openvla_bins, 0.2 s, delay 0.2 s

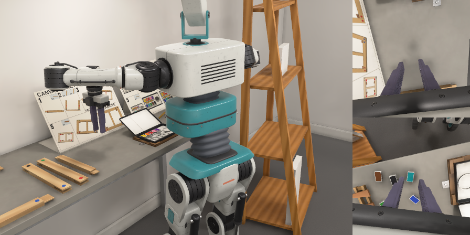R 90 -13 1982, 4 94 35, -87 20 -45, 38. L -347 52 1697, 4 93 36, 76 21 -61, 38. Base. Camera 745, -4 -93 -35

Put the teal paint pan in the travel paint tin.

128 128 128 128 128 128 76 128 128 128 128 128 128 76 128 128 128
